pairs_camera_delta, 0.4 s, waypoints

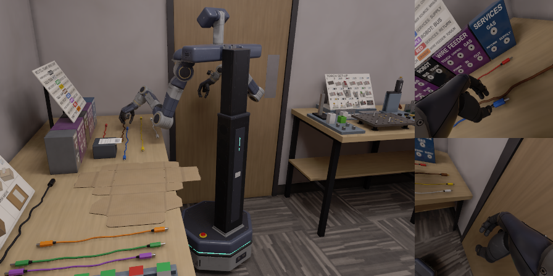R -31 -308 2251, -15 97 18, -79 -23 57, 28, tips 15 25 124, 23 69 125, 6 68 125, -10 40 66, -21 39 60. L -522 -106 2002, -11 92 39, 95 -1 31, 22, tips 15 -28 125, 24 -66 126, 6 -66 126, -10 -41 66, -21 -39 59. Base. Camera 667, 2 -94 -35

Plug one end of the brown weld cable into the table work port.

R: position x=+0 y=+0 z=-1 grip=+1 thumb thumb_x=+0 thumb_y=+0 thumb_z=+0 index index_x=+0 index_y=+0 index_z=+0 middle middle_x=+0 middle_y=+0 middle_z=+0 ring ring_x=+0 ring_y=+0 ring_z=-1 little little_x=+0 little_y=+0 little_z=+0 | L: position x=+0 y=+8 z=+16 rotation rx=+0.0 ry=+0.1 rz=+0.0 grip=+1 thumb thumb_x=+0 thumb_y=+0 thumb_z=+0 index index_x=+0 index_y=+0 index_z=-1 middle middle_x=+0 middle_y=+0 middle_z=+0 ring ring_x=+0 ring_y=+1 ring_z=+1 little little_x=+0 little_y=+0 little_z=+0
